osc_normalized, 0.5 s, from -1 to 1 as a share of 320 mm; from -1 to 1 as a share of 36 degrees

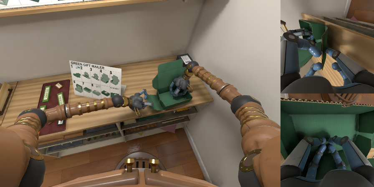R 678 -284 25, -23 27 -94, 46 88 14, 19, tips 0 -20 179, 18 0 178, 0 19 178, -18 -1 178. L 561 -51 74, 30 -73 -61, -83 11 -54, 14, tips 0 0 178, 35 0 132, 0 -34 132, -34 0 132. Base. Head 1 57. Camera 103 2 922, 54 1 -84, 2 -100 0

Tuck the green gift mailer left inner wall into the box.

[-0.001, 0.000, 0.001, 0.000, 0.000, 0.000, 0.76, 0.000, 0.000, 0.000, 0.000, 0.000, 0.000, 0.000, 0.000, 0.000, 0.000, 0.006, 0.000, 0.015, -0.085, 0.048, -0.501, 0.515, 0.434, 0.86, 0.000, 0.000, 0.000, 0.000, 0.000, 0.000, 0.000, 0.000, 0.000, 0.000, 0.000, 0.000, 0.000, 0.000, 0.000, 0.000, 0.000]
